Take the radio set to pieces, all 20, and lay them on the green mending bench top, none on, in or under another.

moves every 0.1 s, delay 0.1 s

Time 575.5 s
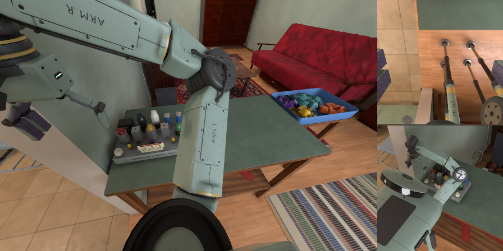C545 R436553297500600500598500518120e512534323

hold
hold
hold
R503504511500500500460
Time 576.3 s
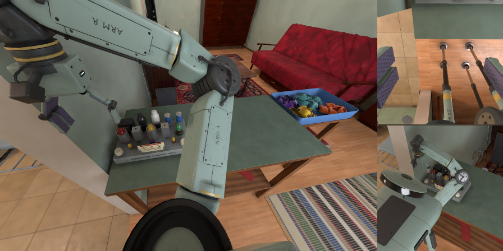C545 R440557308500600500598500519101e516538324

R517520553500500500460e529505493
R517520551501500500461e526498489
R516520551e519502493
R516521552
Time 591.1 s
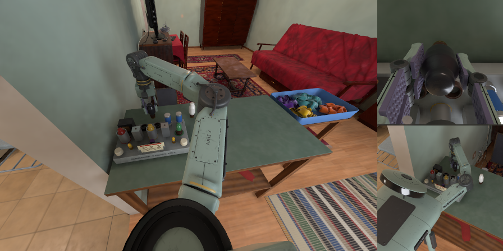C545 R448610387500600499598500519040e518559332

R500519502
R500511500
R500507500
R500504500
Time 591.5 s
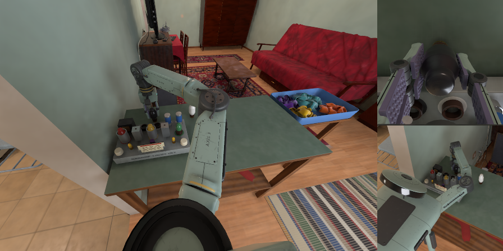C545 R448618388500600500598500519040e519564332

R500502500500500500514
R500501500500500500512
hold
hold
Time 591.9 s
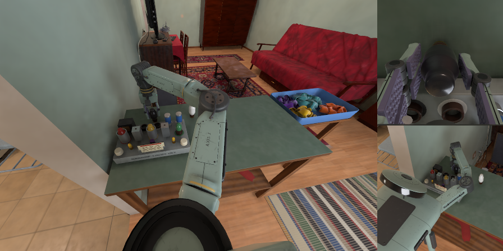C545 R448618388500600500598500519050e519564332

hold
hold
R500490500
R500477500
R499462500
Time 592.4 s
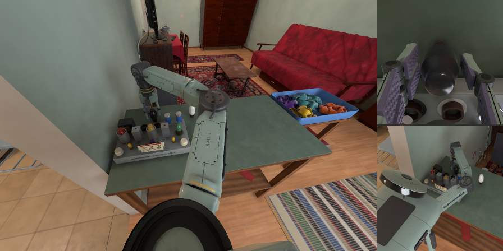C545 R448617388500600500598500519052e519564332

R499452499
R497452494
R493459487
R485472473
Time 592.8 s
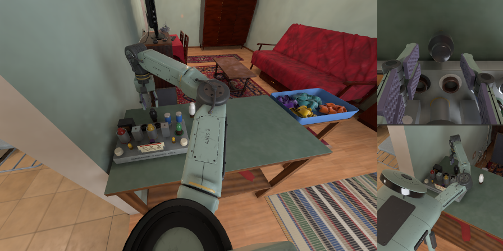C545 R448599387500600500598500519052e517555331

R478482461
R474493454
R473498452
R473502452e497492498
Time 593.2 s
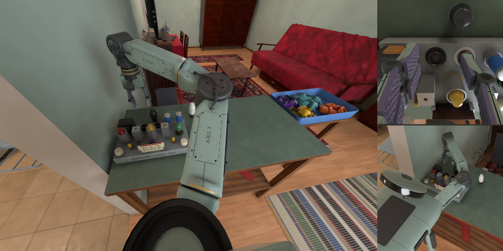C545 R440591373500600501598500519052e516550329

R474503454
R475505455
R476506457
R482506468
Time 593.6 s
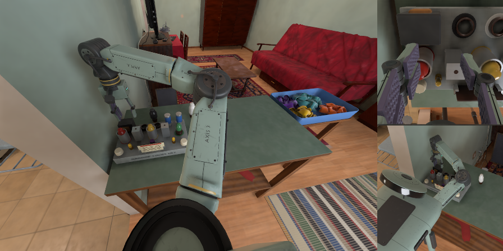C545 R429592353500600501598500519052e514547329

R488504479
R494502490
hold
hold
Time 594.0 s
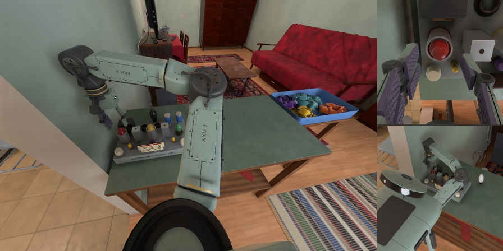C545 R423594344500600500598500519052e511547329

hold
R501507500
R501516500
R501526501
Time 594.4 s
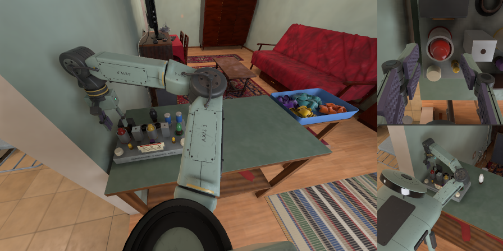C545 R423595343500600500598500519052e512547329

R500531501
R500526500
R500518499
R500509500
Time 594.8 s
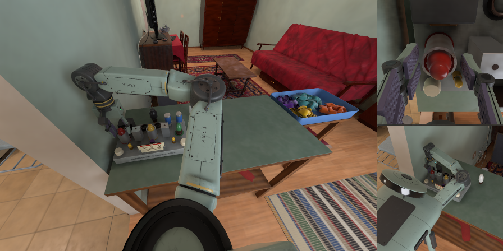C545 R424606344500600500598500519052e513552331

R500505500
hold
R500501500
R500500500500500500485
hold
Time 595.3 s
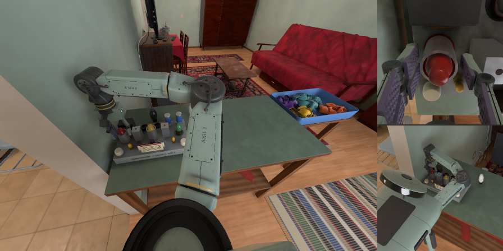C545 R424608344500600500598500519052e513553331

hold
hold
hold
hold
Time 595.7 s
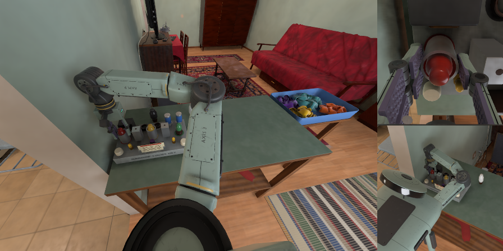C545 R424608344500600500598500519042e513553331

hold
hold
R500494500
R500486500
R500474500
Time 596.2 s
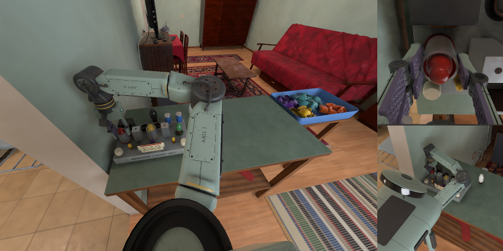C545 R423607344500600500598500519041e513553331

R500464500
R499458500
R500459500
R500468500
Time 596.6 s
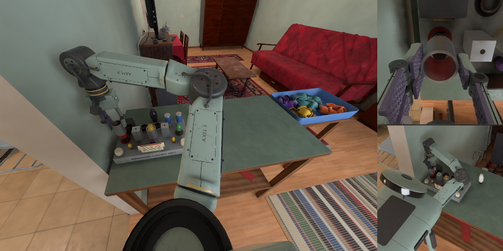C545 R423592344500600500598500519041e512547329

R500480500
R500491500
hold
hold
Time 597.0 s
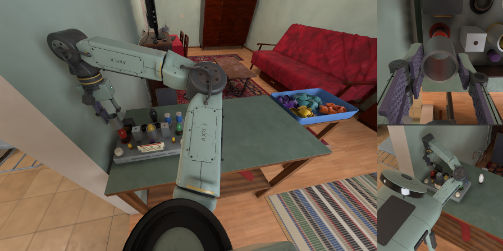C545 R423584344500600500598500519041e510543328

hold
R501493507
R502486516
R505489533
R507499547
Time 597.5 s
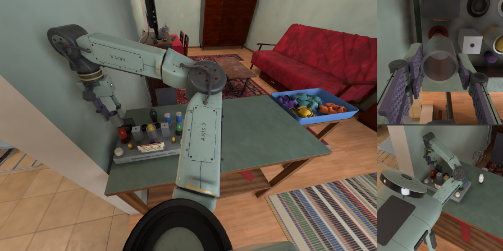C545 R424582347500600500598500519041e510542328

R509511556
R508518554
R507525550
R507531547
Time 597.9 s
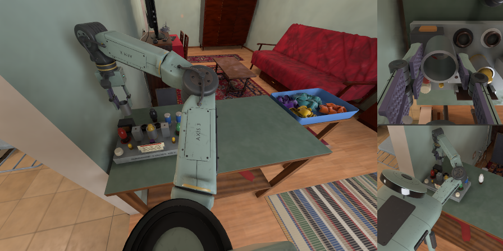C545 R427584367500600499598500519041e506547330

R505541537
R504549527
R502554515
R501552505
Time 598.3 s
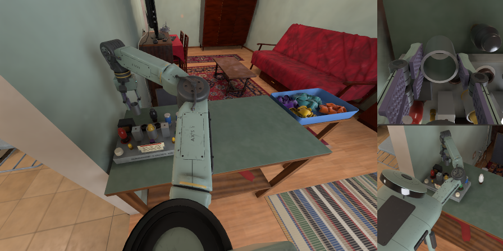C545 R429600383500600499598500518041e502556333

R500540500
R500527499
R500516500
R500508500
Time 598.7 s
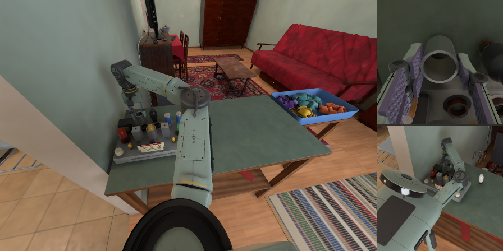C545 R430617385500600500598500519041e505564335

R500503500
R500502500500500500514
R500502500500500500510
hold
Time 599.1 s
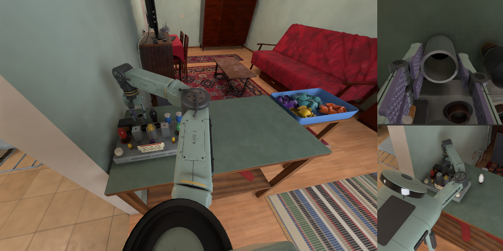C545 R430620385500600500598500519042e505565335

hold
hold
hold
R499490500
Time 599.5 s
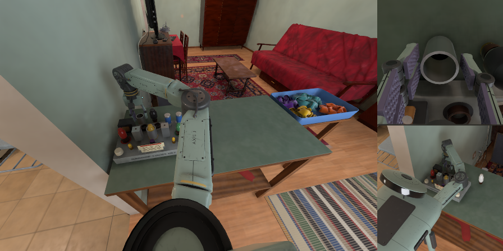C545 R430620385500600500598500519052e505565335

R499478498
R499465493
R498456487
R497456478
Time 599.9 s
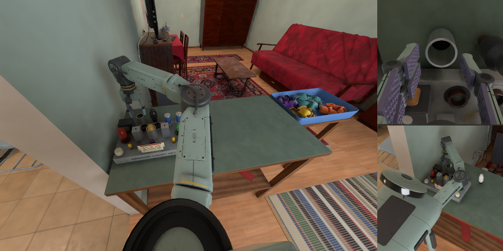C545 R429610383500600500598500519052e505561334

R495460469500499500489
R494468461
R494473457e509479492
R493480454
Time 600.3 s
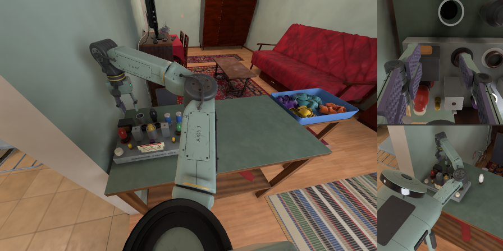C545 R427594369500600501598500519045e507552332

R492486451
R493496452
R493504457
R495511471
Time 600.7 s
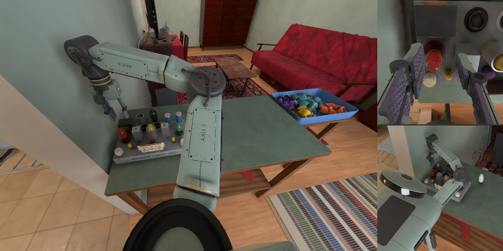C545 R424590350500600501598500519041e511546329

R498513485
R500509495
hold
hold
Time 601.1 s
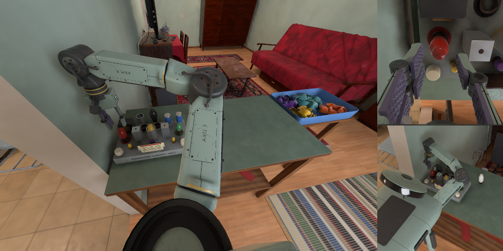C545 R424593344500600501598500519041e512547329

hold
R499509500
R499518499
R499528499
R500533500
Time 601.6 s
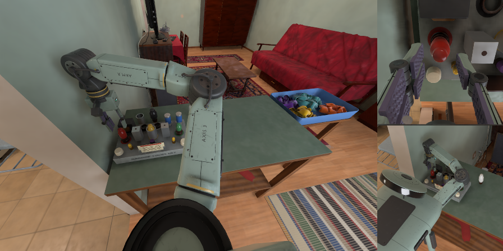C545 R423597343500600500598500519041e512549330

R500529500
R500519500
R500509500
R500505500
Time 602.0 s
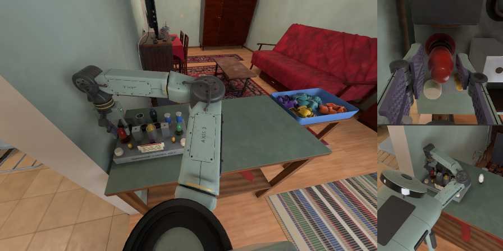C545 R423608343500600500598500519041e513554331

R500502500
hold
hold
R500500500500500500480
hold
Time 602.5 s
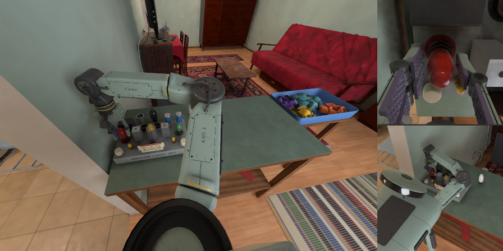C545 R423609343500600500598500519041e513554332

hold
hold
hold
hold
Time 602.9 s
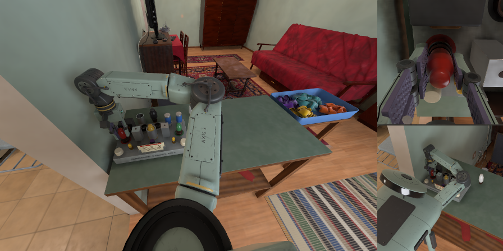C545 R423609343500600500598500519029e513554332

hold
hold
hold
hold
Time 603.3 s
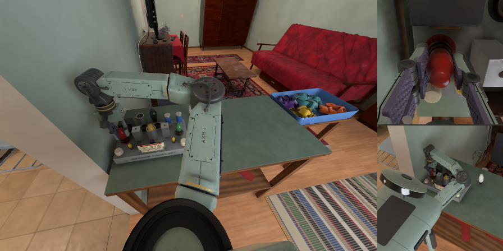C545 R423609343500600500598500519028e513554331

R500497500
R500493500
R500486500
R500478500
R500476500
R500484500
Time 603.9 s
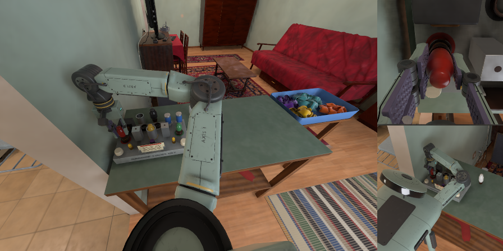C545 R423605343500600500598500519028e513552331

R500493500
hold
hold
hold
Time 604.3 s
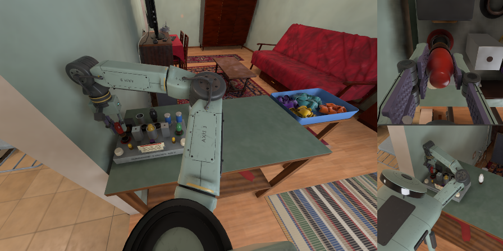C545 R423601343500600500598500519028e512550330

R500490500500505500500
R501478502500510500500
R508467509500513500500
R516466518500513500500
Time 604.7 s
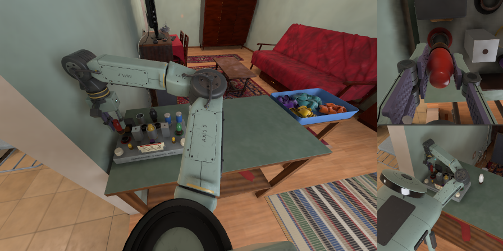C545 R424595344500600500599500511028e512548330

R526474529499513500500
R533486536500513500500
R536499539500512500500
R536505539500512499500
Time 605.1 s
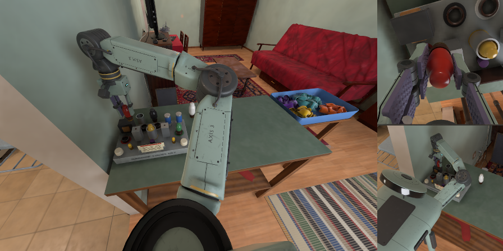C545 R435586356500600500600500492028e517544327

R536509540500512499500
R535511539501512500500
R535514538501513500500
R535517538501513500500
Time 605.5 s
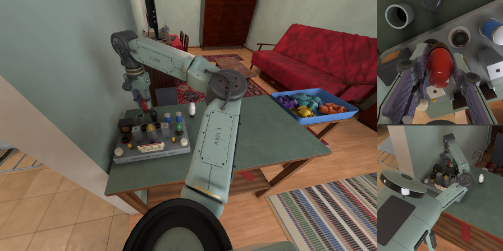C545 R450590373500600500597500475028e524547326

R533520537500512500500
R531523535500512499500
R526529529501512499500
R518534520501512500500
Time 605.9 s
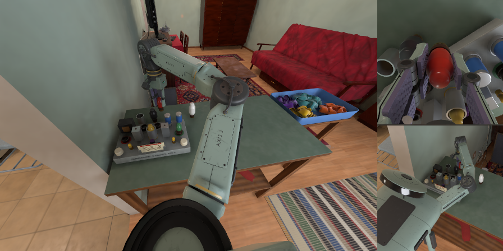C545 R463599388500600499590499457028e527552327

R509540510501511500500
R503544503501510500500
R500537500501506500500
R500525500
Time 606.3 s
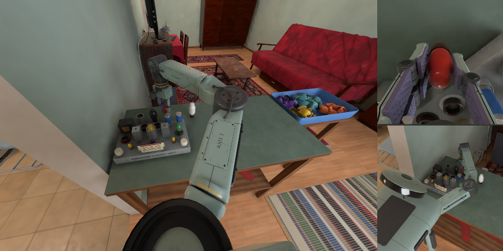C545 R466615391500600500583500445028e530559328

R500513500
R500507500
R500504500
R500502500500500500514
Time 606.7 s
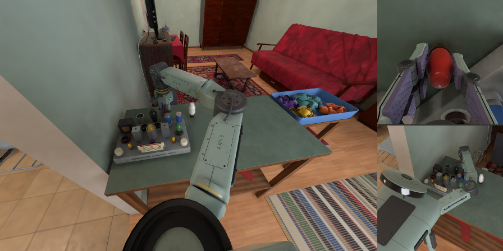C545 R467621392500600500583500444028e531563328

R500501499500500500513
R500501500
R500500500
hold
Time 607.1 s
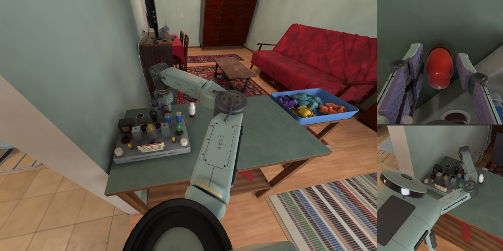C545 R467621392500600500583500444041e531563328

hold
R500490500500505500500
R500477500500511500500
R499462500500514500500
R498453498500513500500
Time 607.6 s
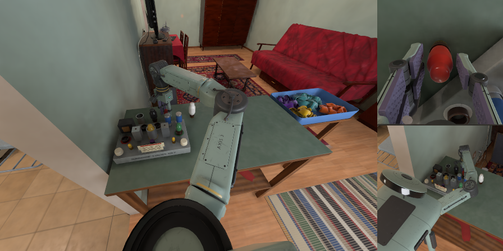C545 R467617391500600500578500438041e531561328

R493451489500514500500e494470494
R487456479500514500503
R481468468500513500500
R477480461499513500500
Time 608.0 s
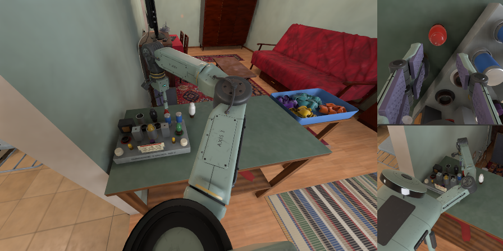C545 R464598387500600501564501423042e529550325

R473489456499513500500
R472494455499514500500
R471500454499514500500e498500500
R472503455499514500500e497504503
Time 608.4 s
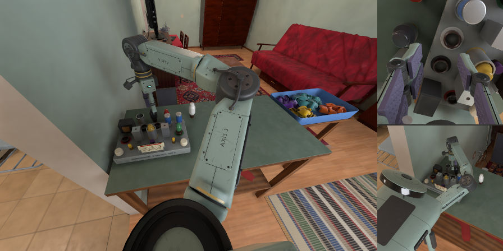C545 R453592370500600501549500413044e529543322

R473506456499513500500
R475506460500513500500e492501504
R481506469500513501500e494509506
R488505481499512501500e496508505
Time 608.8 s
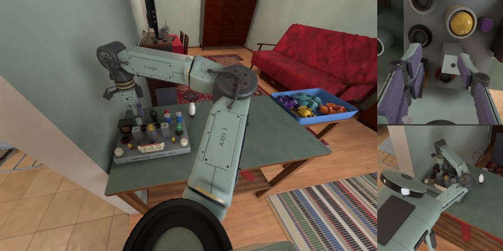C545 R442594352501600501531501405044e527544323

R494503491499508501500
hold
hold
hold
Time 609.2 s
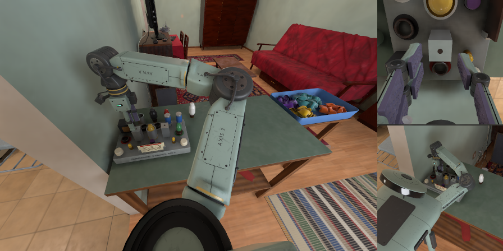C545 R439595346500600501519501402044e526545324

R501506501
R501514501
R501524500
R501528500
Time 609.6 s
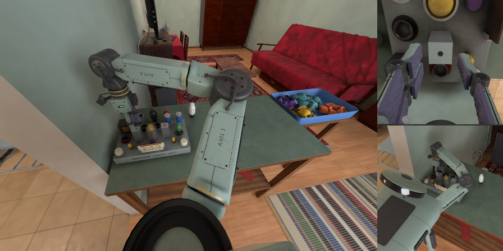C545 R439598347500600500519500402044e527547325

R500524500
R500516500
R500509500
R500505500
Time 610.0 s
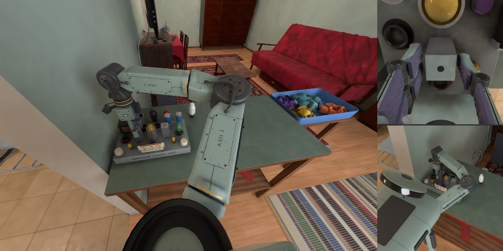C545 R439607347500600500519500402044e528551326

hold
hold
R500500500500500500484
hold
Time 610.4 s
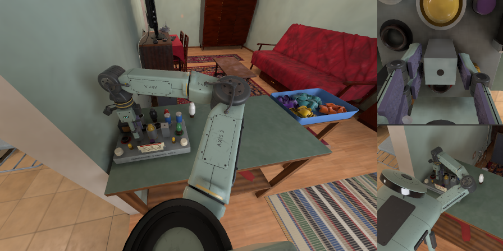C545 R439608347500600500519500402044e528551326

hold
hold
hold
hold
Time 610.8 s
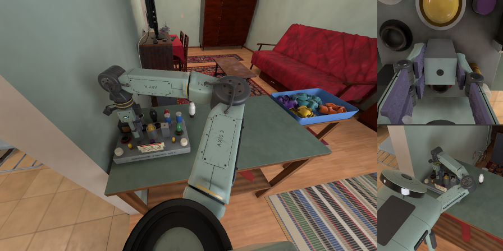C545 R439608347500600500519500402034e528551326

hold
hold
R500492500
R500483500
R500469500
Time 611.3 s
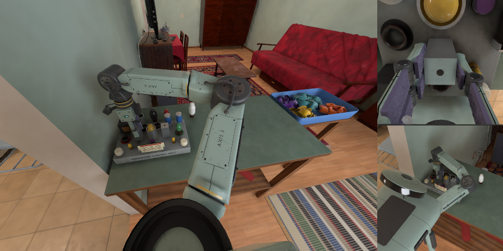C545 R439606346500600500519500402034e528551326

R500461500
R500465500
R500476500
R500489500
